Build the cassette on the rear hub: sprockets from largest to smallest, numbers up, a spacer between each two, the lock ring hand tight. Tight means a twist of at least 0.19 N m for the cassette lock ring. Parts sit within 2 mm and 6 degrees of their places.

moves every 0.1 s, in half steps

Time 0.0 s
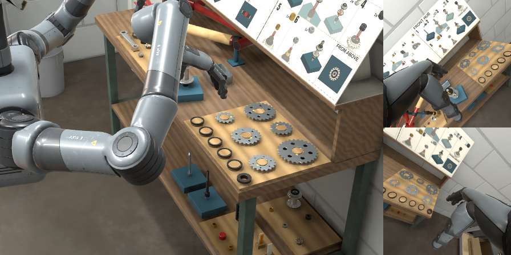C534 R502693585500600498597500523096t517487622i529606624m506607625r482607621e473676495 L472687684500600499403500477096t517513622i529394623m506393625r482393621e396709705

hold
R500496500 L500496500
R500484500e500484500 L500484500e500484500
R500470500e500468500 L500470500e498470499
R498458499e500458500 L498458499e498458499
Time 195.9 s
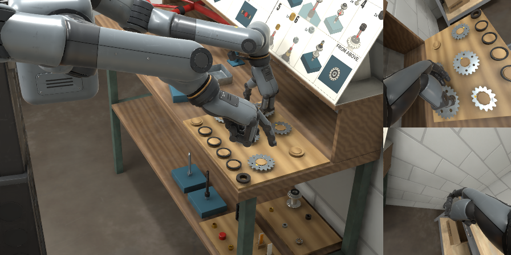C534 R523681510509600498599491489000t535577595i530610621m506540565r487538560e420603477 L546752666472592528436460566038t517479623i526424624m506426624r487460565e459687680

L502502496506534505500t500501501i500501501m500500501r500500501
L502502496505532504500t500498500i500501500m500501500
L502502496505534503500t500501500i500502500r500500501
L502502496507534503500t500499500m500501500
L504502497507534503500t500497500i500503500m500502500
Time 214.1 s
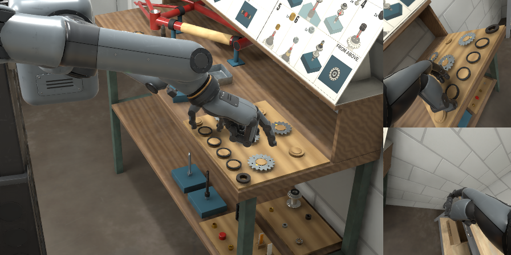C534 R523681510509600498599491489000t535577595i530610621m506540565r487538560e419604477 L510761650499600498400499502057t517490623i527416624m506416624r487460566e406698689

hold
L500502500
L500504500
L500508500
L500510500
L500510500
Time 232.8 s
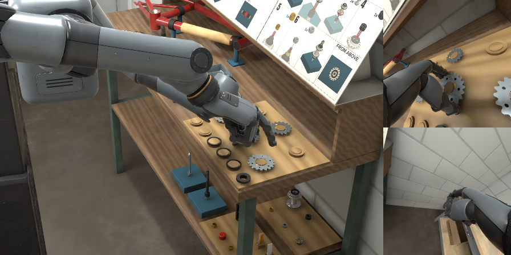C534 R523681510509600498599491489000t535577595i530610621m506540565r487538560e420603477 L538764643500600498443498418085t517501624i529399625m506401624r487458557e443706663

L497502496t500511498i500496498m500491500r500501504
Li501495498m500490500r500501505
L500502500500500500500i501494498m500491500r500501505
L500502500t500498501i500497499m500503500r500501507
Li500499499m500506500
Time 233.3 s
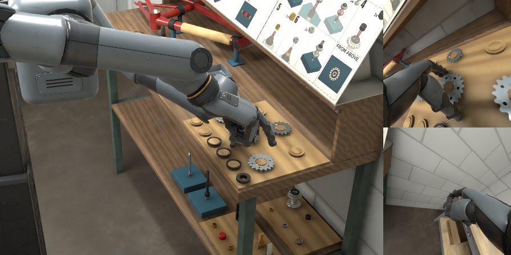C534 R523681510509600498599491489000t535577595i530610621m506540565r487538560e420603477 L538764643500600498443499418096t517511622i529394623m506391624r487460564e442706663

L500500500500500500500i500499500m500507500r500500503
Lt500497501i500504501m500502501
Lt500499500m500504501
L500502500m500504501
L500502500497500501500t500501500m500505501
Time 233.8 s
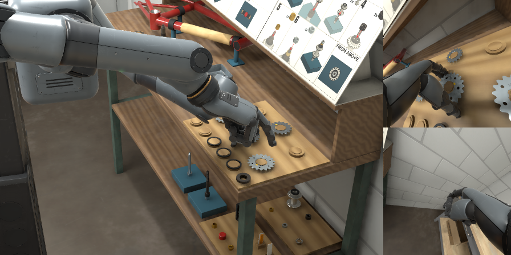C534 R523681510509600498599491489000t535577595i530610621m506540565r487538560e420603477 L538764643501600499443499418093t517506624i529398624m506397624r487460567e442706663

Li500502501
L500504500m500505500
Li500502500
Li500502500
hold
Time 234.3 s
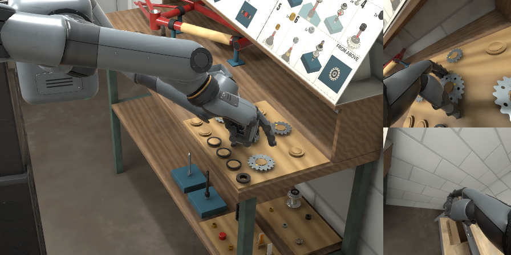C534 R523681510509600498599491489000t535577595i530610621m506540565r487538560e420603477 L538764643501600498443499418092t517508624i529399625m506399624r487460567e442706663

hold
L498504499496500503500
L498504499496500505500m500503501
L498506499494500504500
L498506499494500504500
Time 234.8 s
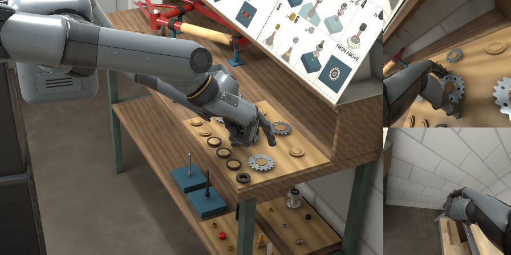C534 R523681510509600498599491489000t535577595i530610621m506540565r487538560e420603477 L538764643499600496443497418092t517508624i529399625m506399624r487460567e443706663

hold
hold
L499508497500500500500t500502499i500500501m500501501
L497506496501500498500t500505498i500497499m500496501
L497506496501500498500i501495499m500495502
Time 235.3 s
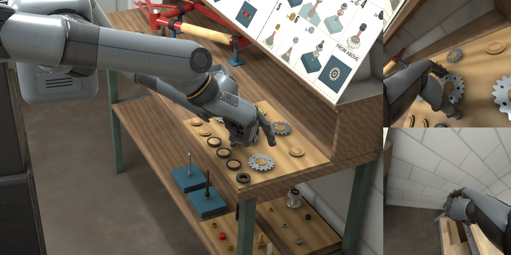C534 R523681510509600498599491489000t535577595i530610621m506540565r487538560e420603477 L538764642500600497443498418096t517510622i529397624m506397625r487460567e442706663

L499504497503500499500i500495498m500495501
Li500497499m500495500e502496505
Li500499500
Li500501500
Lt500490502i499509502m500502500
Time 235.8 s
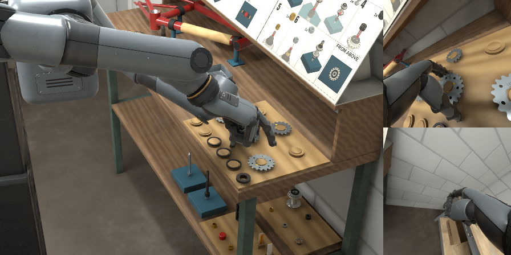C534 R523681510509600498599491489000t535577595i530610621m506540565r487538560e420603477 L538764642501600499443499418096t517512622i529394623m506393625r487460567e443706663

Lt500488502i499510502m500505500
Li499506501
Lt500493501i500502501m500504500
Lt500494500m500504500
Lt500495500m500505500
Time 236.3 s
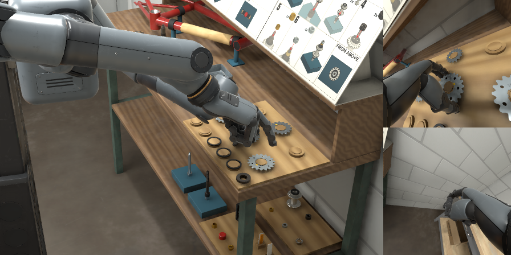C534 R523681510509600498599491489000t535577595i530610621m506540565r487538560e420603477 L538764642501600499443499418084t517498624i529398624m506396624r487460567e443706664

Lt500499500m500505500
Lt500501500i500502500m500505500
Lt500494500i500503501m500502500
L498502499t500490500i500505501m500503501r500500497
hold
Lm500504501r500500497
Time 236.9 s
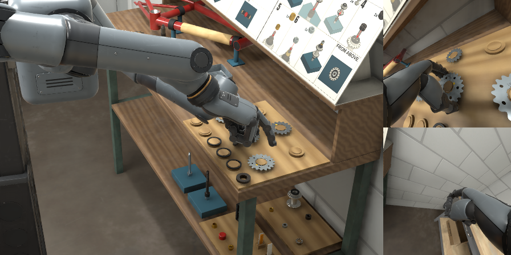C534 R523681510509600498599491489000t535577595i530610621m506540565r487538560e420603477 L538764642501600499443499418082t517496623i529398624m506397624r487460565e443706664

Lt501493500r500500497
Lm500504500r500500497
Lr500500497
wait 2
L499502502m500505501r500499499
L501502503
Lm500504501r500499499
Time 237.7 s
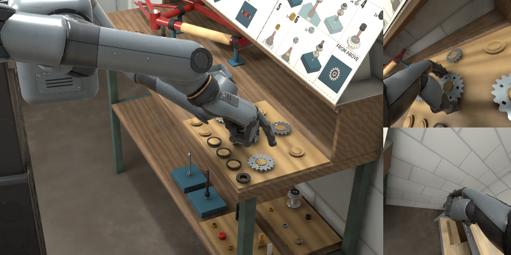C534 R523681510509600498599491489000t535577595i530610621m506540565r487538560e420603477 L538764642501600499442499418082t517496623i529398624m506397624r487459559e443706664

L501500503
hold
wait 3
L502498501
L500496500
L500498500
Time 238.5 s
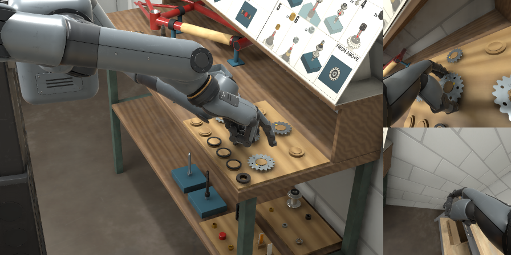C534 R523681510509600498599491489000t535577595i530610621m506540565r487538560e420603477 L538763643500600498443499418082t517496623i529398624m506398625r487458559e443706664

hold
L500498500
hold
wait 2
L500498500
L500496500
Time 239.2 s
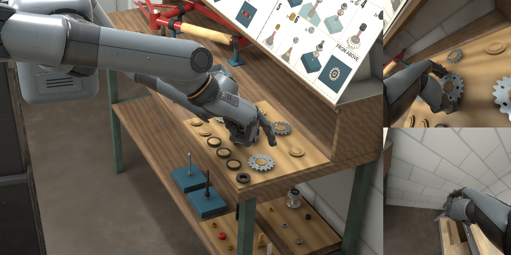C534 R523681510509600498599491489000t535577595i530610621m506540565r487538560e420603477 L538763643500600498443499418082t517496623i529398624m506398625r487458559e443706664

L500496500
L500496500
hold
hold
hold
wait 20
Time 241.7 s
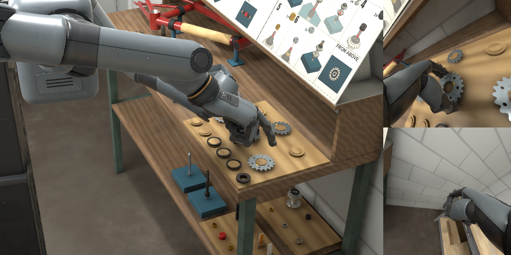C534 R523681510509600498599491489000t535577595i530610621m506540565r487538560e420603477 L538763643500600498443499418082t517496623i529398624m506398625r487458559e443706664

L497488505500504500500
L494474508500508500500
L489464515500514500500
L486460520500518500500
L484462525500522500500
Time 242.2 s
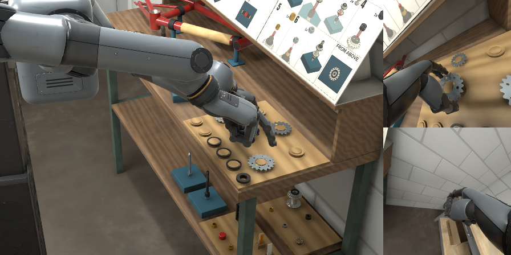C534 R523681510509600498599491489000t535577595i530610621m506540565r487538560e420603477 L536755646500600498433499426082t517496623i529398624m506398625r487458559e439705670

L482464529500524500500
L484468530500526500500
L482472529500526500500e472480551
L481472531500526500500
L481476531500526500500
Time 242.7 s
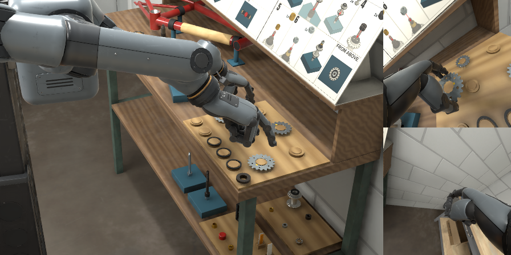C534 R523681510509600498599491489000t535577595i530610621m506540565r487538560e420603477 L531747654500600499418499442082t517496623i529398624m506398625r487458559e430701683

L482478529500526500500
L482480529500526500500
L480482528500526500500
L480484528500526500500
L482482529500526500500
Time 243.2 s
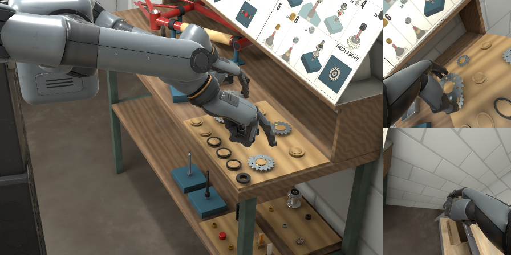C534 R523681510509600498599491489000t535577595i530610621m506540565r487538560e420603477 L525741663500600499406500467082t517496623i529398624m506398625r487458559e421693694

L482480529500526500500
L484482530500526500500
L482484529500526500500
L482484529500526500500
L482482529500526500500
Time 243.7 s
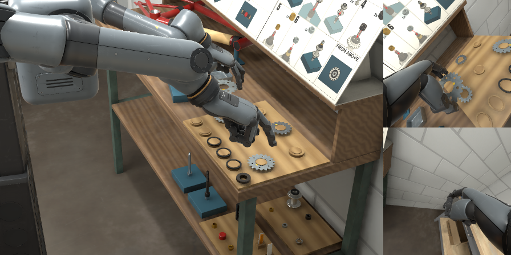C534 R523681510509600498599491489000t535577595i530610621m506540565r487538560e420603477 L521737670500600499401500489082t517496623i529398624m506398625r487458559e414682703

L480484528500526500500e481442531
L482484529500524500500
L481484531500524500500
L480484533500526500500
L478484532500526500500
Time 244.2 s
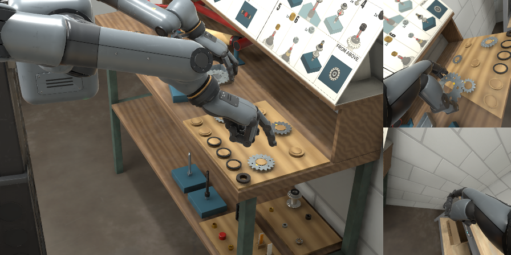C534 R523681510509600498599491489000t535577595i530610621m506540565r487538560e420603477 L516733678500600500401500513082t517496623i529398624m506398625r487458559e409665711

L479484530500526500500
L480484528500526500500
L483484527500526500500
L483484527500526500500
L482486529500526500500
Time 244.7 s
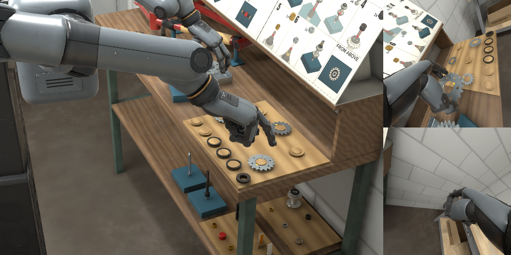C534 R523681510509600498599491489000t535577595i530610621m506540565r487538560e420603477 L510728687501600500408501540082t517496623i529398624m506398625r487458559e408648714

L481488531499526502500
L484488530500526500500
L484492528500526500500
L484494530500526500500
L482496529499526502500
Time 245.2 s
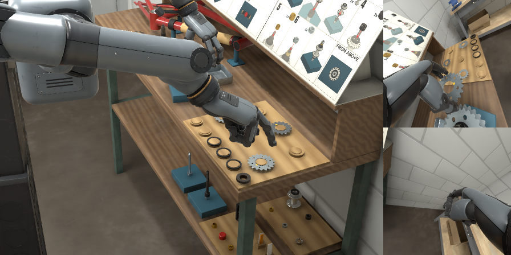C534 R523681510509600498599491489000t535577595i530610621m506540565r487538560e420603477 L506726696501600500421501561081t517496623i529398624m506398625r487458559e408640714

L480498528499526502500
L481500526500526500500
L480500528500528500500
L480500528500528500500
L482500529500526500500
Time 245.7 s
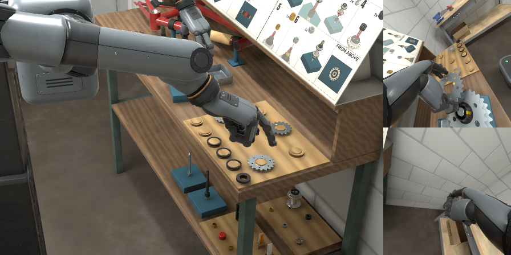C534 R523681510509600498599491489000t535577595i530610621m506540565r487538560e420603477 L501726703502600500437501578081t517496623i529398624m506398625r487458559e408643714

L482502529500526500500
L482502529500526500500
L480504528500526500500
L482504529502524501500
L484508525502522501500
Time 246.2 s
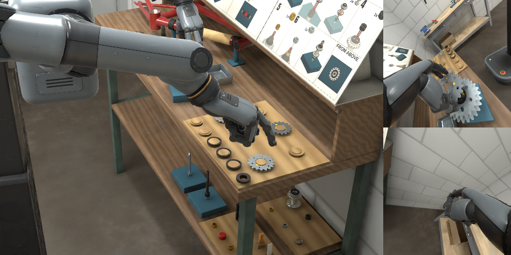C534 R523681510509600498599491489000t535577595i530610621m506540565r487538560e420603477 L496727711502600499458501591081t517496623i529398624m506398625r487458559e409647714

L485512522500520500500
L490518517499514502500
L494520513499510502500
L497514505e509504500
hold
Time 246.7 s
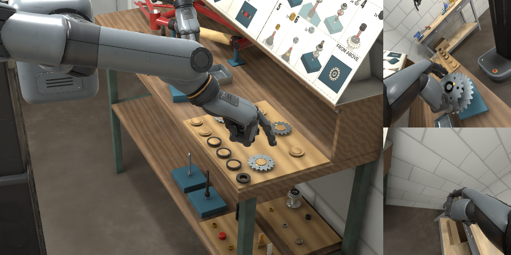C534 R523681510509600498599491489000t535577595i530610621m506540565r487538560e420603477 L494731715501600499469502595081t517496623i529398624m506398625r487458559e412652714

L500498500503500499500
hold
hold
L498500499499500502500
L499500497
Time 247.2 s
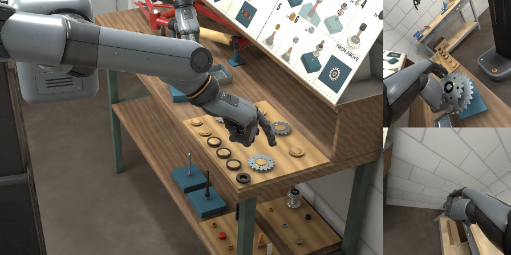C534 R523681510509600498599491489000t535577595i530610621m506540565r487538560e420603477 L493731715501600499469501595081t517496623i529398624m506398625r487458559e412651714

hold
L501500498
L500500500
hold
L497500501
L498502499
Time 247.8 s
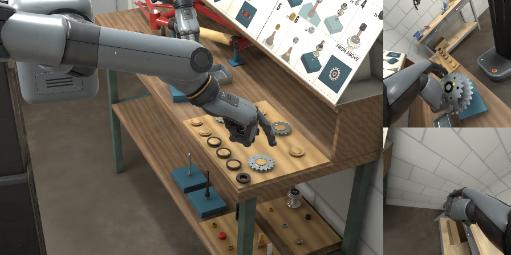C534 R523681510509600498599491489000t535577595i530610621m506540565r487538560e420603477 L493732715501600499469501595081t517496623i529398624m506398625r487458559e412651714

hold
hold
L501500498
hold
L502502501
hold
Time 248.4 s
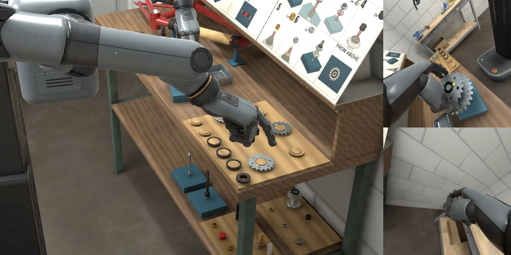C534 R523681510509600498599491489000t535577595i530610621m506540565r487538560e420603477 L493732715501600499469501595081t517496623i529398624m506398625r487458559e412652714

L500500500
hold
L498498499t499492500m500503500
hold
hold
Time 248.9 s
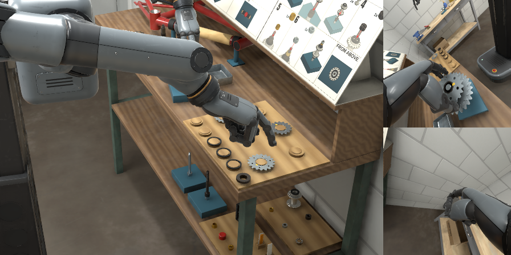C534 R523681510509600498599491489000t535577595i530610621m506540565r487538560e420603477 L493732715501600499469501595081t516496623i529398624m506398624r487458559e412652714

hold
L500500500
Lt502493501
L500500500
hold
L500500500
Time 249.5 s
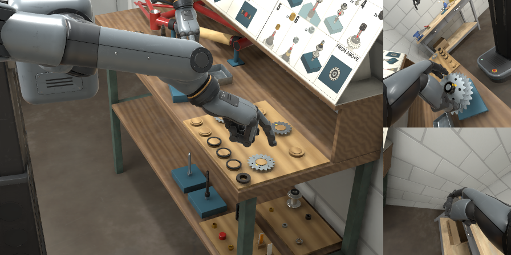C534 R523681510509600498599491489000t535577595i530610621m506540565r487538560e420603477 L493732715501600499469501595075t517491624i528401625m506400624r487458559e412652714

L497502501t500494499i500504500m500503500
L498502499t500495499i500503500m500503500
Lt499497500m500505500r500501508
Lt499497500i500504500m500505500
L502502501m500505500r500501506
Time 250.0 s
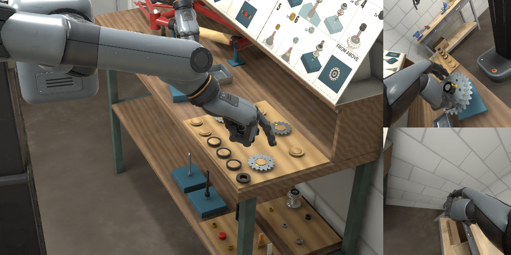C534 R523681510509600498599491489000t535577595i530610621m506540565r487538560e420603477 L493732715501600499469501595063t517485624i528406625m506406624r487460565e412652714

Li500503500m500505500
L500500500i500503500m500505500
Lt500498500i500503500m500505500
Li500503500m500505500
Li500503500m500505500
